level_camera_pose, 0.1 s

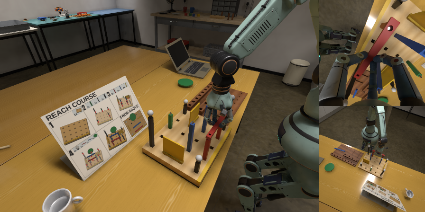R 226 467 535, 7 100 -3, -80 7 60, 12, tips 0 -20 146, 7 9 142, -7 9 142. Base. Camera 1373, -1 58 81, 100 1 0
R557617384507600497420507560012t500500500i500500500m500500500 B500500500

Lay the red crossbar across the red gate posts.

R556618384507600497420507560000t500514494i494492495m506492496
